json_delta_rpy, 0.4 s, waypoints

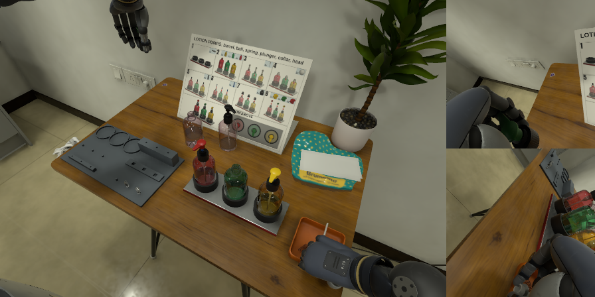R 370 -306 37, 27 -3 -96, 14 99 1, 1, tips 16 35 124, 16 57 125, 7 44 69, -10 41 61, -22 40 55. L 650 234 333, 0 0 -100, -71 -71 0, 21, tips 16 -28 124, 21 -66 125, 4 -62 125, -12 -59 122, -27 -62 109. Base. Camera 136 -197 604, 64 27 -72, 37 -93 -1

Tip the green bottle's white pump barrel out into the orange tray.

{"right": {"position": {"x": 0.6, "y": -0.2, "z": -2.2}, "rotation": {"roll": 0.0, "pitch": -0.1, "yaw": 0.1}, "grip": 0.03, "thumb": {"thumb_x": -0.1, "thumb_y": -1.7, "thumb_z": -0.2}, "index": {"index_x": -0.1, "index_y": 1.9, "index_z": 0.0}, "middle": {"middle_x": -0.1, "middle_y": -0.1, "middle_z": 0.0}, "ring": {"ring_x": -0.1, "ring_y": 0.1, "ring_z": -0.3}, "little": {"little_x": 0.3, "little_y": 0.0, "little_z": 0.1}}, "left": {"position": {"x": 0.0, "y": 0.0, "z": 0.1}, "grip": 0.06, "thumb": {"thumb_x": 1.9, "thumb_y": -18.9, "thumb_z": -5.9}, "index": {"index_x": -0.6, "index_y": 14.6, "index_z": -4.8}, "middle": {"middle_x": 0.7, "middle_y": 4.4, "middle_z": -2.3}, "ring": {"ring_x": 0.0, "ring_y": -0.3, "ring_z": 0.0}}, "base": {"forward": -0.1, "left": 0.0, "turn_left": 0.0}}
